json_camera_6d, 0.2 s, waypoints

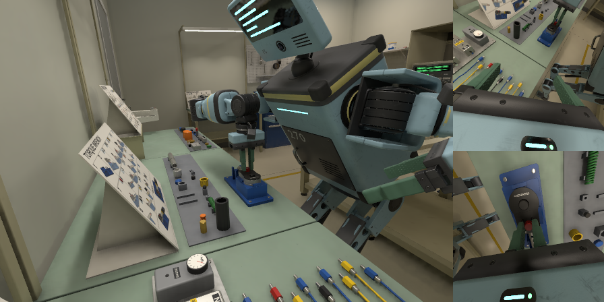R 71 53 788, 5 95 29, -94 15 -30, 16. L 263 52 382, -53 41 74, 72 -23 65, 110. Base. Camera 368, -6 -96 -28
{"right": {"position": [0.071, 0.053, 0.788], "rotation": [0.328, 0.261, -0.908, -0.943, 0.146, -0.299], "gripper": 0.016}, "left": {"position": [0.263, 0.052, 0.382], "rotation": [-0.441, -0.881, 0.174, 0.721, -0.232, 0.653], "gripper": 0.110}, "base": [0.000, 0.000, 0.000]}

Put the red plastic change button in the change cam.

{"right": {"position": [0.071, 0.056, 0.788], "rotation": [0.328, 0.259, -0.908, -0.943, 0.145, -0.299], "gripper": 0.000}, "left": {"position": [0.263, 0.052, 0.382], "rotation": [-0.451, -0.876, 0.174, 0.716, -0.239, 0.656], "gripper": 0.110}, "base": [0.000, 0.000, 0.000]}
